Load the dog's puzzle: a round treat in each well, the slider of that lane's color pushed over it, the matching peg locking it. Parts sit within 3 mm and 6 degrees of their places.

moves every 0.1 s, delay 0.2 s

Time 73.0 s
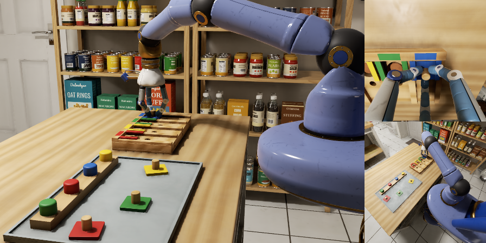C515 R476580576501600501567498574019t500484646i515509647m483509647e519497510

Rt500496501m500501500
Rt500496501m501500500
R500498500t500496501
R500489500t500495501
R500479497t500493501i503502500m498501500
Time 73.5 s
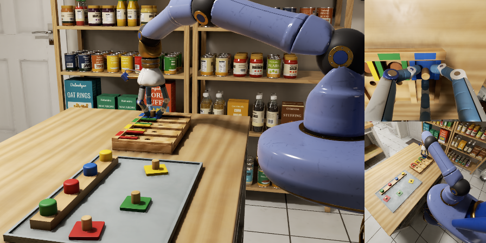C515 R476580576501600501567498574026t500480646i518511647m480511647e519496510

R501476482500499500500i504502500m497502500e497478480
R502478467500497500500t500498500
R503485453500494500500i502501500
R505493447500493499500t500501500
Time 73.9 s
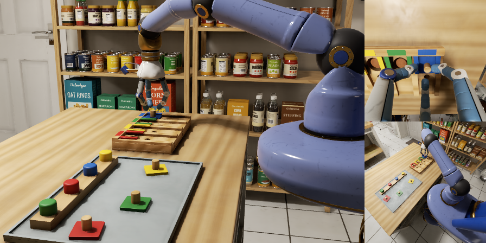C515 R476572571501600501566499575034t500473647i521512647m479512646e518487502

R505497443499493499500
R505499442499493499500
R506500443499493499500
R506500443499493499500
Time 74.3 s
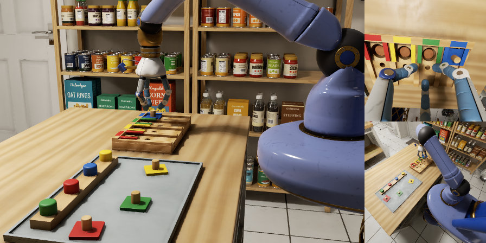C515 R478569549500600501558499581036t500474647i522513647m478513647e520473484

R506500443499493500500
R506500444499493500500e513482465
R506499444499494499500e514485466
R505499444500494499500
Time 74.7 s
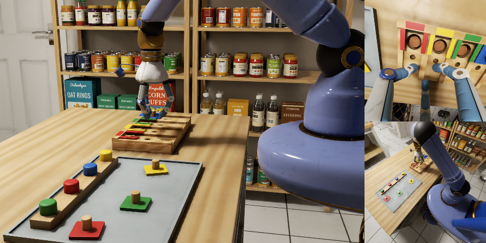C515 R481569524500600501549499587036t500474647i522513647m477513647e526463469

R505500444500493499500
R505500445499493499500
R505501447499493500500
R505503449499494500500
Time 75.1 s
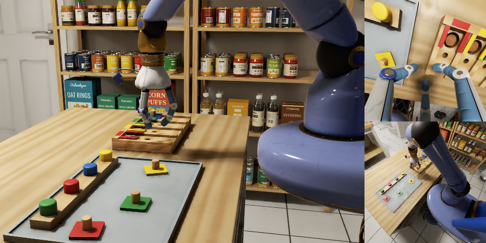C515 R483569500500600501540499591036t500474647i522513647m477513647e534457456

R504505457499495500500
R503506467499496499500
R502508477500497500500
R502508482500498500500
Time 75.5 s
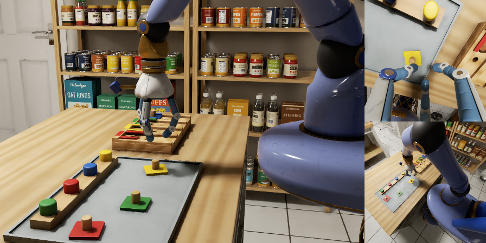C515 R485570480500600500533500595036t500474647i522513647m477513647e539455449

R501505490
R500501497499499500500
R500500500
hold
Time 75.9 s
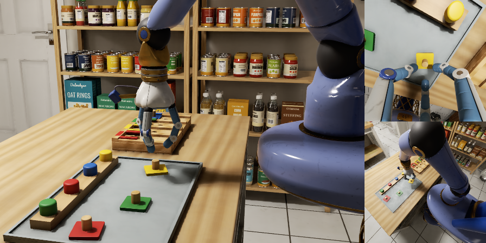C515 R486573474500600500530500595036t500474647i522513647m477513647e539455447

hold
R500511501
R501523501
R500526500
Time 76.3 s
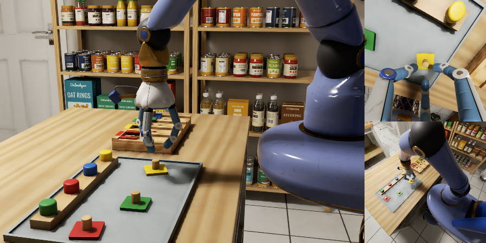C515 R486573474500600500529500596036t500474647i522513647m477513647e538456447

R500521500t500503500i497499500m502499500
R500512500t500505500i495498500m504497500
R500505500t500505500i495497500
Rt500505500i496497500m504497500
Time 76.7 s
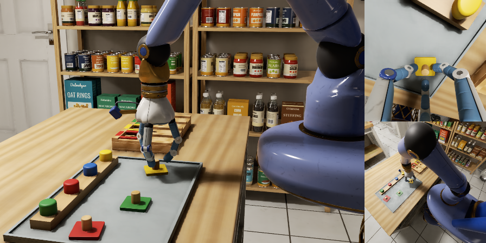C515 R486583474500600500530500596033t500476647i521512647m478513647e532461447

Rt500505500i495497500m504498500
Rt500505500i495497500m504498500
Rt500505500i495497500m505498500
Rt500505500i495497500m505498500
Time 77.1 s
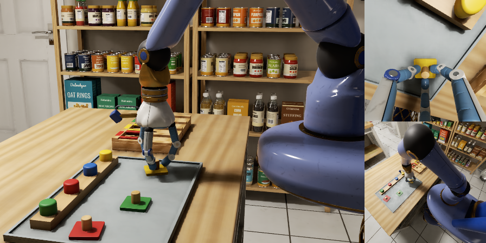C515 R486584474500600500529500596021t500482647i516509647m483510647e532461447

R500499500t500503500i497498500m505497500
R500494500t500506497i492496496m507496496
R500488500t500512494i485491490m515491491
R500480500t500516490i479488485m520488486
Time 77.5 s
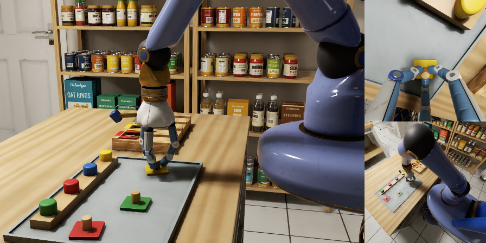C515 R486584474500600500530500596015t500485648i513507648m486508648e533460447

R500475500
R500477500i481490487
R500483500t500515492
R500491500i481490488
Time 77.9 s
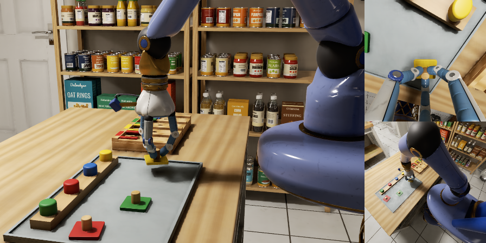C515 R486575474500600500529500596011t500487646i511506646m486508646e538456447

R500497500
hold
hold
hold
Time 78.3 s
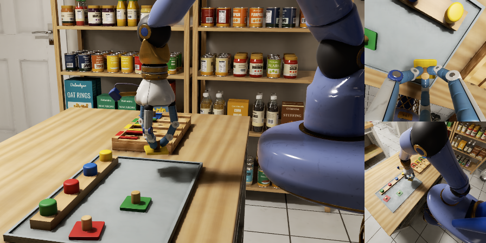C515 R486572474500600500530500596011t500487646i511506646m486508646e540455447

R500495509500501500500
R500490521499503500500
R499489534498506500500
R498491543497509499500
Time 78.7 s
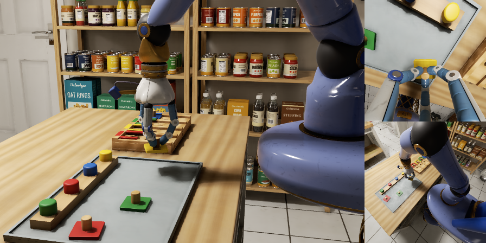C515 R486570478500600499532501595011t500487646i511506646m486508646e540454449

R497494550497510499500e485507522
R498497554497510499500e482510524
R498500554497509500500e481513528
R498501554497509500500
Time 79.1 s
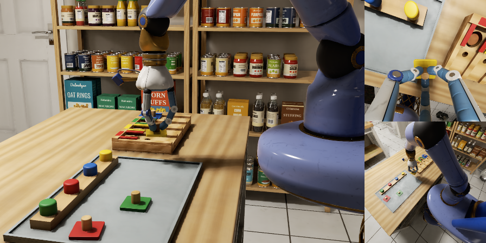C515 R485567495501600495543504590011t500487646i511506646m486508646e536455456

R498500554497510499500
R497500552497510499500
R498502549497510499500i481491488
R498504543497510500500
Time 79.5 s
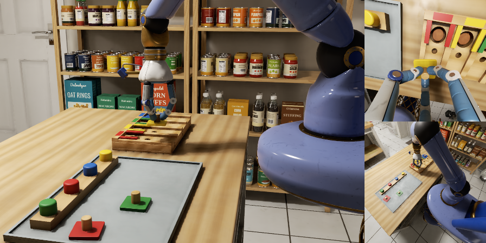C515 R484567521501599489557508582011t500487646i511506646m486508646e526464473

R499507534498507500500
R500509525
R500512515500501500500
R500513508
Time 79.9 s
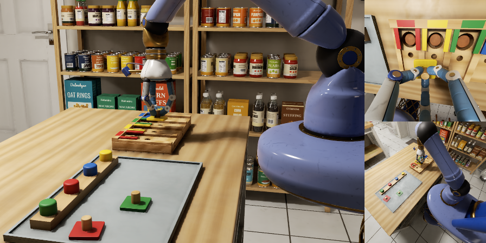C515 R483570536501599486565510576011t500487646i511506646m486508646e522471484

R500509503t500514492i481492488m520488486
hold
hold
hold
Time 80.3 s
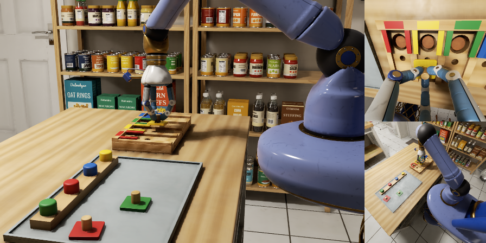C515 R483574539501599486565510575011t500487646i511506646m486508646e520474486

hold
R501505500
R501510500
R501511501
R500508501
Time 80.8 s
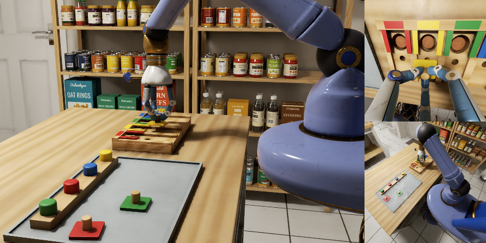C515 R483575538501599486565510575011t500487646i511506646m486508646e520474487

R500505503
R501503504
R500503502504500500500
R499503500508500499500
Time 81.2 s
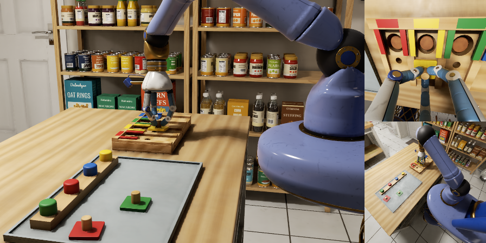C515 R483578539501599486565510575011t500487646i511506646m486508646e519476488

R498504499509500498500t500515493i482494490
R496503499509500498500
R493502499
R489500501
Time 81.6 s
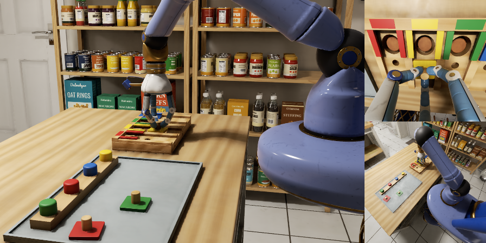C515 R483580539503600495565502576011t500486646i510506645m486507646e518476482

R484500502501500500500
R482500503
R481500504
R482500505
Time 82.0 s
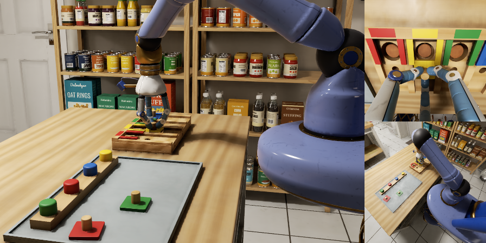C515 R477580539503600499565498576011t500487646i510507646m486508646e516479481

R486500503
R490500502
R494500501
R497500501t499510495i486494493m516490491
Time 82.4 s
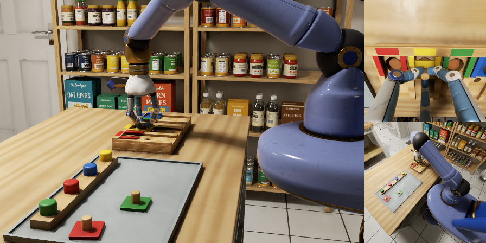C515 R470580541504600499565498576011t500487646i510507646m486508646e514484483

Rt500503498i495498498m506496497
Rt500499500i501500500m499500500
R500499500t500499500i501501500m499501500
Rt500499500i502501500m499501500
R500500500t500498500i502501500m499501500
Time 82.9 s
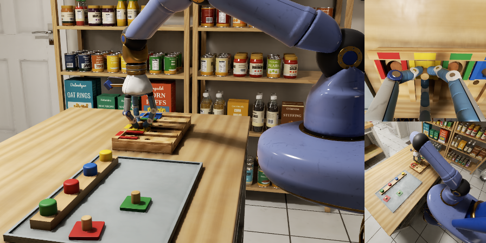C515 R469580541503600499565498576016t500485646i512507646m483509647e514484484

Rt500494500i505503500m496502500
Rt500494500i505503500m496503500
Ri505503500m498502500
Rm501500500
Rm501499500
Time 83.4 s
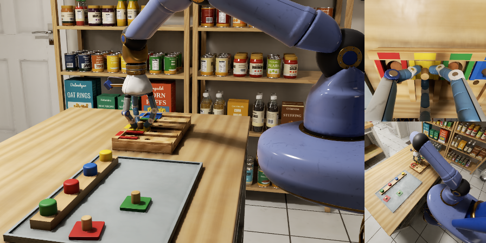C515 R469580541503600500565498576025t500480646i517510646m480511647e514484484

R500498500t500498501
R500489500i501500501
R500479497t500496501i503502501m498501500e503491493
R502476483t500496500i504502501m497502500
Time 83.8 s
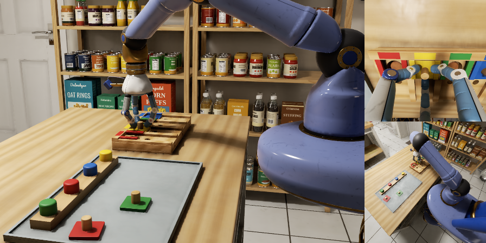C515 R469578541503600499565498576028t500478647i519511646m481511647e514483483

R503479467i503502500
R504486456
R505493449
R505497446
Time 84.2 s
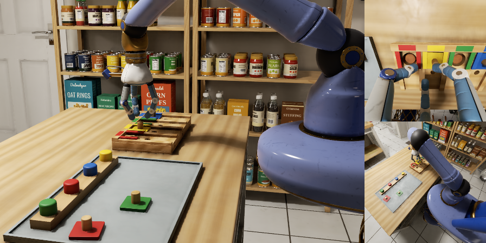C515 R470569529503600500565498576035t500474647i522513647m478513647e518474473

R505499446500500500500
R505500446
R505500445499499500500
R505500445e515491468
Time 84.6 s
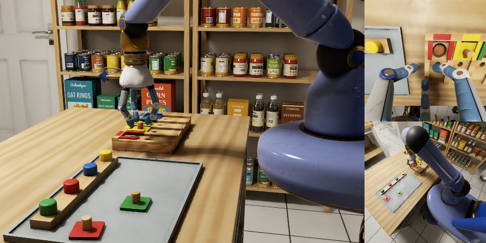C515 R473569506502600500565499576035t500474647i522513647m478513647e524467458

R504500447
R504500446500500500500
R504500446
R504500446
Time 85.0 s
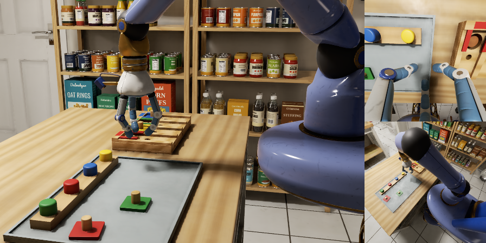C515 R475569482502600500564499577035t500474647i522513647m478513647e531463445

R505500446
R505500446
R504499447500500501500
R504501449
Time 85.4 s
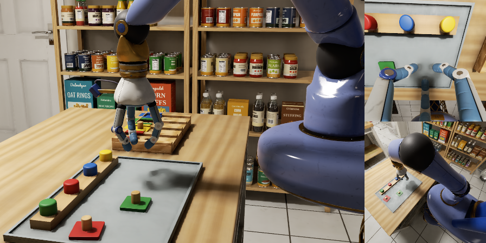C515 R477569459501600500564499576035t500474647i522513647m478513647e538461434

R505503452
R504505459499499500500
R503506467
R502507476
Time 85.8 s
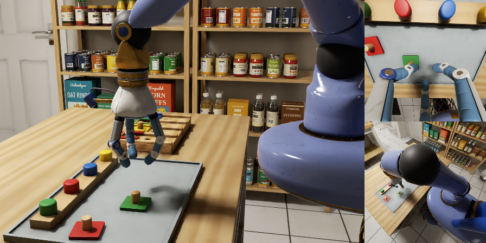C515 R479570438500600500564499577035t500474647i522513647m478513647e544462426

R501507483
R500505491
R500502497
hold
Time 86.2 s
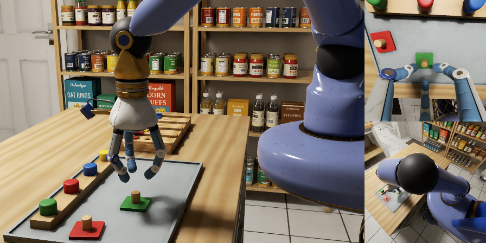C515 R479573431500600500564500577035t500474647i522513647m478513647e545464423

hold
hold
R500511501e497507495
R501522501e492512493
R500525500
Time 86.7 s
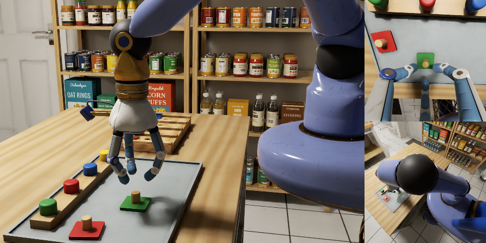C515 R479575431500600500564500577035t500474647i522513647m478513647e544465422

R500521500t500503500i497498500m503498500
R500513501t500506500i496497500m505497500
R500505500i496497500
R500501500t500506500i495497500m505497500
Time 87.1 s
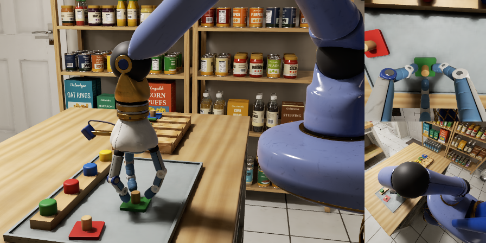C515 R479584431501600500564500577030t500477647i520512647m480511647e540470420

Rt500506500i495497500m505497500
Rt500506500i495497500m505497500
Rt500506500i495497500m505497500
Rt500506500i495497500m505497500
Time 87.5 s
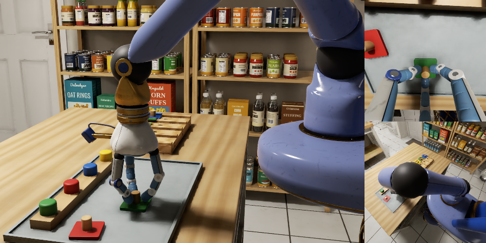C515 R479584431500600500564500577017t500484647i515508647m486508647e540470420

R500499500t500504498i494497497m506497497
R500494500t500510494i487493492m513492492
R500488500t500515490i480488486m520488486
R501480500t500516491i480488486m520489486
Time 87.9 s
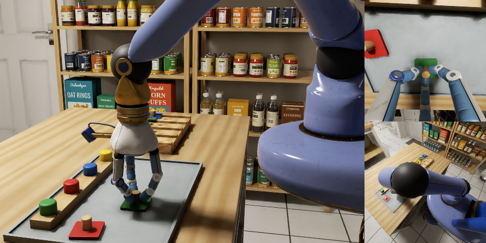C515 R479583431500600500564500577013t500486647i513508647m487507647e541469420

R501475500
R500477500i480489487m520490487
R500483500
R499490500
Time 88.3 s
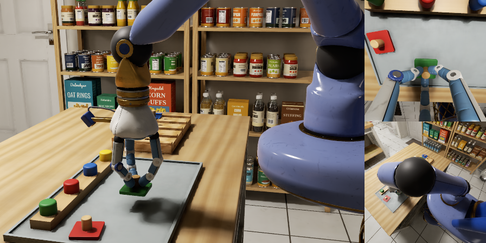C515 R480574430500600500564500577011t500487646i513507646m488506646e545464422

hold
hold
hold
hold
R501495510
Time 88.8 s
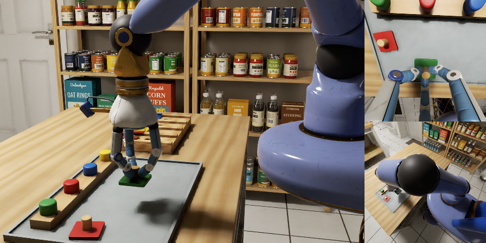C515 R479571430500600500564500577011t500487646i513507646m488506646e545464422

R502490521
R503489535499500500500
R503491544498500500500
R503494550t500514492m521491487
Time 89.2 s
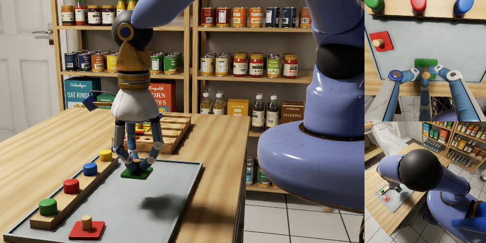C515 R480568439500600499564501577011t500487646i513507646m488506646e545460427

R503497553499500500500
R503499555499500500500
R504500556499500500500
R504499555499500501500
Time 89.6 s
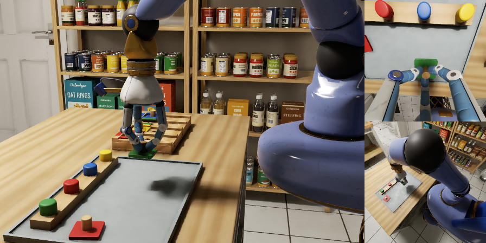C515 R481567461500600497564503577011t500487646i513507646m488506646e542457438

R504500554499500501500e487501524
R505500555499500500500
R504500555499500500500
R504500555498499500500
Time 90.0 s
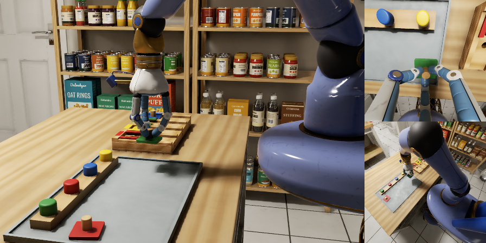C515 R483567485499600494564505577011t500487646i513507646m488506646e536457449

R505500554
R505500554499500501500
R504499554499500501500
R504499555
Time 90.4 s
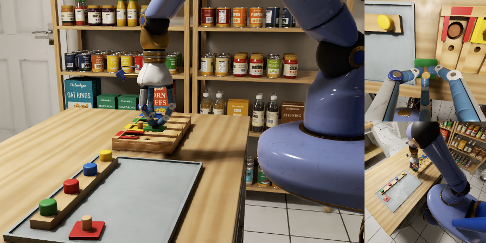C515 R484567508499600492563507577011t500487646i513507646m488506646e530459463

R504499554499500500500
R504500554499500501500e489517534
R504500554499500501500t500513493m521492487
R503502550499500501500
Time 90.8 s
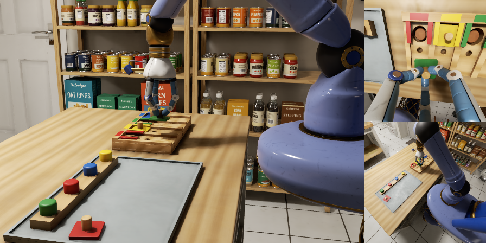C515 R486567532499599489563509577011t500487646i513507646m488506646e525466478

R503504545499500501500
R502507536499500501500
R501509526
R500512515
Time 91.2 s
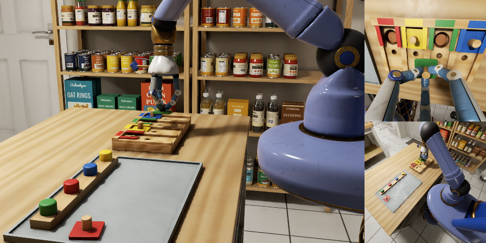C515 R487568551498599487562511577011t500487646i514507646m488507646e522474493

R500514508
R501509504
hold
hold
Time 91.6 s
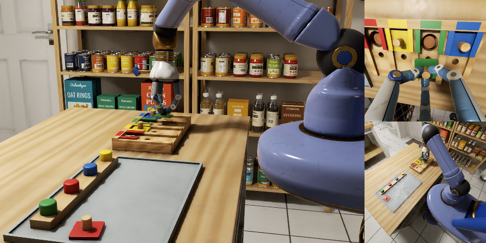C515 R487573556498599487562511577011t500487646i514507646m488507646e521478497

R500500499
hold
hold
hold
R500505499501500500500
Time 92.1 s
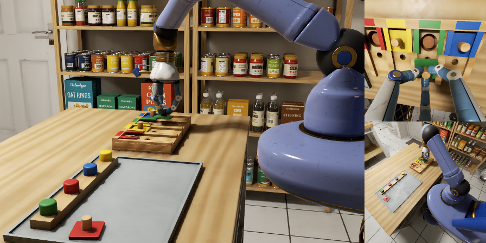C515 R487574556498599487563511577011t500487646i514507646m488507646e521478497

R499510499502500499500i478489486m521493487
R499511500
R500509501
R501506503
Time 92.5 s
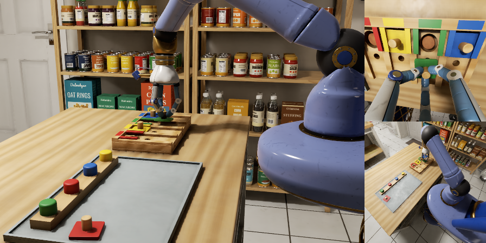C515 R487577556499599489563509577011t500488646i514507646m488507646e520479497

R501503504
R500502502504501500500
R499503500508501499500
R497504499509500498500
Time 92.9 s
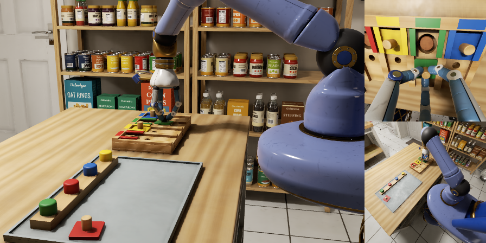C515 R487579556499600491563508577011t500487646i513507646m488507646e520480496

R496503499509500498500
R493502500506500499500
R489501501
R484501502
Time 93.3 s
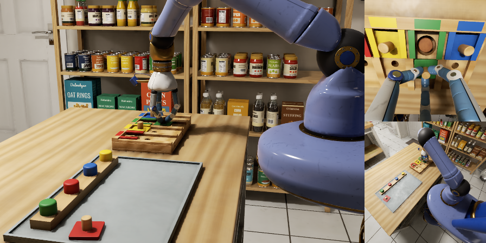C515 R485580556501600502563498578011t500487646i513507646m488507646e518480490

R481501503
R480501504
R482501504
R486501503
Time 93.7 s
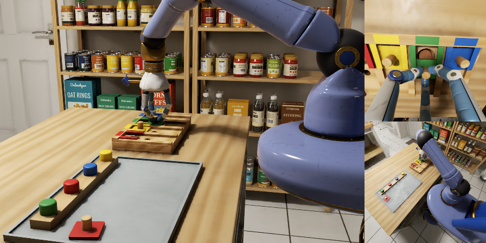C515 R478580557501600503563497578011t500488645i513507646m488507646e516485492

R490501502
R494501502
R497501501t500509496i483492490m516494492
Rt500503498i494497497m506498497
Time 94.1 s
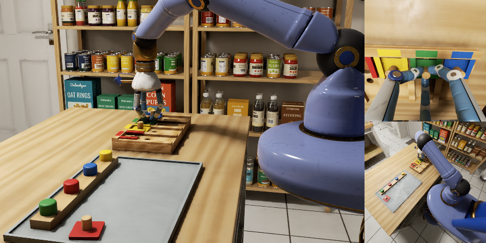C515 R473580558501600502563497578011t500488645i513507646m488507646e515488493

R499500500t500499500i501500500m499500500
Rt500499500i501501500m499501500
Rt500498500i501501500m499501500
Rt500498500i501501500m499501500
Rt500494500i504503500m496503500
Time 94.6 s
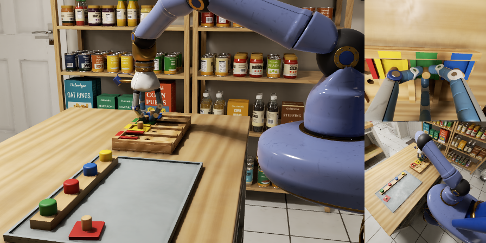C515 R473580558501600503563498578016t500485646i515508647m486508647e514488493

Rm495503500
Rt500496501i503502500m496502500
Rt500496501
Rt500495501
